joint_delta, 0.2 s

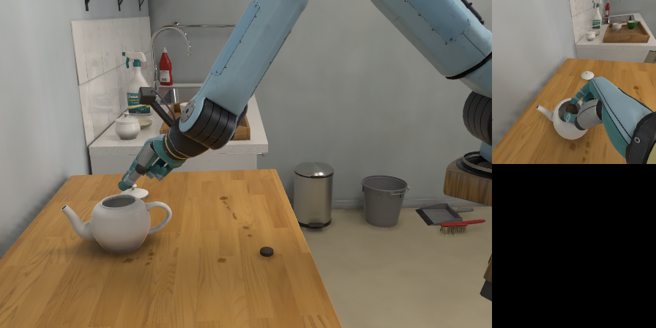R joints -42 40 11 107 72 -44 16, 748 403 145, 45 54 -72, 78 -63 1, 11, tips 16 28 125, 15 64 126, 7 44 67, -10 41 60, -22 41 54. Torso joints 665. Camera 4 852 455, 65 -69 -32, -73 -69 -1

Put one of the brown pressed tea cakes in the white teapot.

R501510498489497502499489t500506499i501494499m500500500r500500500l501500500
